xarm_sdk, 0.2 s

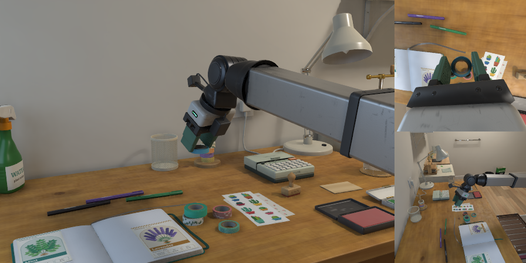R 1001 133 157, 51 16 -84, 29 -96 0, 44. Camera 185 504 373, 89 -40 -21, -42 -91 -1
arm.set_servo_cartesian([1001.1, 133.3, 156.6, -179.7, -32.6, 16.7])
arm.set_gripper_position(402)

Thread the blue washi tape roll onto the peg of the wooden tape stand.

arm.set_servo_cartesian([1042.2, 105.8, 175.9, -180.0, -33.0, 15.4])
arm.set_gripper_position(389)
